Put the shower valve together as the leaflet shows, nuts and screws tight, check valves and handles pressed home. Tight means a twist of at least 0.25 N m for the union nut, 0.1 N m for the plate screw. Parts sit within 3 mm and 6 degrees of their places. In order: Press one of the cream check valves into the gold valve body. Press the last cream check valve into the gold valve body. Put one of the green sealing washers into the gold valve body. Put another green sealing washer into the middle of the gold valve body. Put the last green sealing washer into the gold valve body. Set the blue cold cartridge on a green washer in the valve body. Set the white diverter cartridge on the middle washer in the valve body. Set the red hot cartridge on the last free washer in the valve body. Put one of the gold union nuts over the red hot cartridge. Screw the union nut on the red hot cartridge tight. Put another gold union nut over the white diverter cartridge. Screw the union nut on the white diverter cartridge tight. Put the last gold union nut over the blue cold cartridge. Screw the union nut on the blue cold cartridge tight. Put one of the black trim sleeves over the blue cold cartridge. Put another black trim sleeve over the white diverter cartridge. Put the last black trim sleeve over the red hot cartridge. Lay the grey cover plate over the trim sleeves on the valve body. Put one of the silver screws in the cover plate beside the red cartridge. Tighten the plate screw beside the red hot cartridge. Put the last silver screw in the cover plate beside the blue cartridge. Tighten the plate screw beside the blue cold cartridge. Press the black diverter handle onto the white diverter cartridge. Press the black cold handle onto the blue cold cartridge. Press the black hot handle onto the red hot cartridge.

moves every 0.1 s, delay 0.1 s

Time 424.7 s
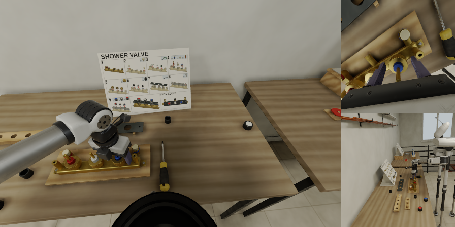C547 R454626312501600500597499475068e414551233 E494547

Re491538500
Re491544501
Re493544503
Re495543504
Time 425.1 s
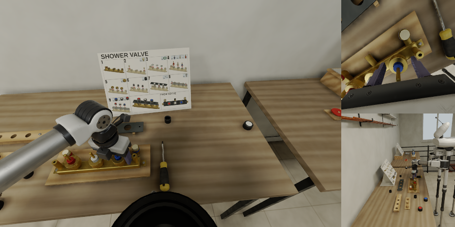C547 R454626312501600500597499475068e411563232 E494547

hold
Re498528505
Re499538506
Re501549510
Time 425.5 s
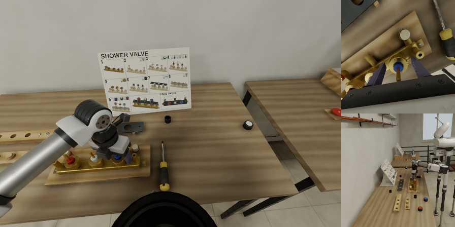C547 R454625312501600500597499475068e409576234 E494547

Re503537509
hold
hold
hold
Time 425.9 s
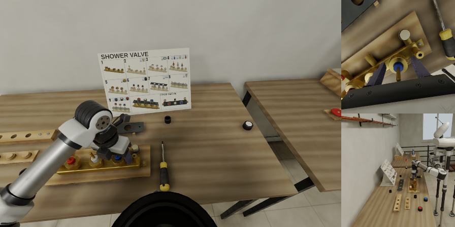C547 R454626312501600500597499475068e410592236 E494547

hold
R500500500500498500500
R500500500500490500500
R500500500500482500500
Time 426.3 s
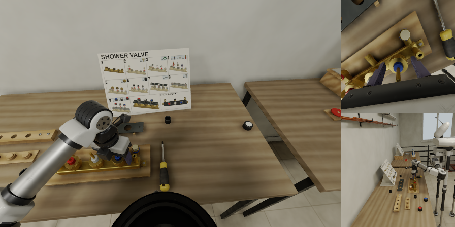C547 R454626312501600500597499477068e410592237 E494547

R500500500500480500500
R500500500500487500500
hold
R501500500500499500500
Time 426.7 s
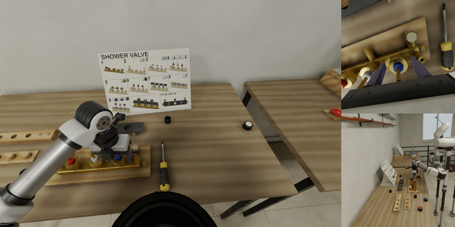C547 R454626312501600500600499499068e410591236 E494547

hold
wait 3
R500500499500500500460
R500500499500500500460
R500500500500500500460
